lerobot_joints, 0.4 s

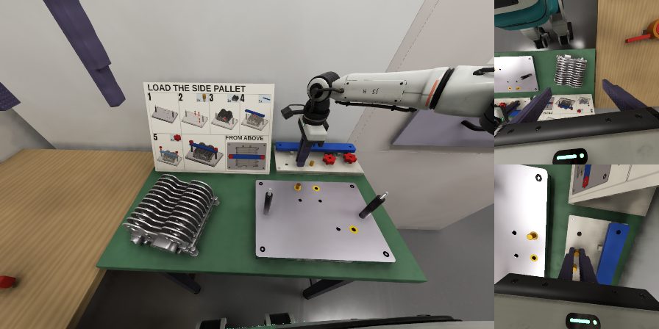R joints 104 31 -117 74 -73 76 -47, 560 -228 41, -1 0 -100, 99 -11 -1, 13. L joints 136 43 -94 91 127 -115 56, 380 224 368, 0 0 -100, 0 100 0, 128. Torso joints 329. Base. Head -4 46. Camera 151 -6 460, 70 -5 -72, -7 -100 0
{"right_j1.pos": 103.8, "right_j2.pos": 31.5, "right_j3.pos": -116.7, "right_j4.pos": 73.6, "right_j5.pos": -72.7, "right_j6.pos": 75.6, "right_j7.pos": -46.7, "right_grip.pos": 10, "left_j1.pos": 136.2, "left_j2.pos": 42.6, "left_j3.pos": -93.8, "left_j4.pos": 91.3, "left_j5.pos": 126.9, "left_j6.pos": -115.3, "left_j7.pos": 56.3, "left_grip.pos": 100, "t1.pos": 329.3, "forward.pos": 0.0, "left.pos": 0.0, "turn_left.pos": 0.0, "pan.pos": -4.1, "tilt.pos": 45.8}

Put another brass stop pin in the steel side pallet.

{"right_j1.pos": 111.5, "right_j2.pos": 39.4, "right_j3.pos": -116.5, "right_j4.pos": 87.8, "right_j5.pos": -72.8, "right_j6.pos": 78.7, "right_j7.pos": -40.9, "right_grip.pos": 0, "left_j1.pos": 136.3, "left_j2.pos": 42.6, "left_j3.pos": -93.8, "left_j4.pos": 91.3, "left_j5.pos": 126.9, "left_j6.pos": -115.4, "left_j7.pos": 56.3, "left_grip.pos": 100, "t1.pos": 329.1, "forward.pos": 0.1, "left.pos": 0.0, "turn_left.pos": 0.0, "pan.pos": -4.0, "tilt.pos": 45.8}
